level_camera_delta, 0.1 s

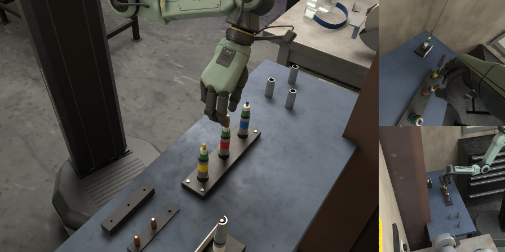R 89 587 649, 6 100 4, -63 7 -78, 27, tips 19 36 149, 31 86 151, 8 78 150, -13 48 80. Base. Camera 767, 0 70 71, 100 0 0

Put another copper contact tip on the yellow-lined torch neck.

R492483491500488500495t500499500i499491500m500498500r500500500 B500500500
